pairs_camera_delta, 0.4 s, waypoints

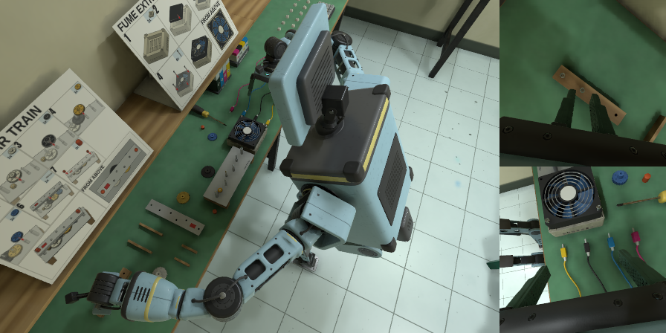R 55 -296 1288, -23 81 54, -90 -39 20, 110. L -451 409 949, -37 44 82, 2 -88 48, 24. Base. Camera 1892, 0 -48 -88

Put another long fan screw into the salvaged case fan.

R: position x=+0 y=+0 z=+0 | L: position x=-9 y=+9 z=+15 rotation rx=-0.1 ry=-0.2 rz=+0.1 | base forward=+0 left=+0 turn_left=+0.0
